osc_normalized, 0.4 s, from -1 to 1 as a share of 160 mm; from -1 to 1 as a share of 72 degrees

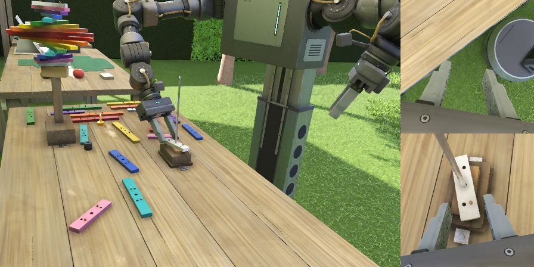R 496 11 63, -7 67 -74, 99 11 0, 42. L 333 424 244, 19 -37 -91, -89 -46 0, 42. Base. Camera 1033 739 427, -63 -69 -36, -76 65 9

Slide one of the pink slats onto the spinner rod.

[-0.002, -0.012, 0.066, 0.000, 0.000, 0.000, 0.23, 0.000, 0.000, 0.000, 0.000, 0.000, 0.000, 0.24, 0.000, 0.000, 0.000]
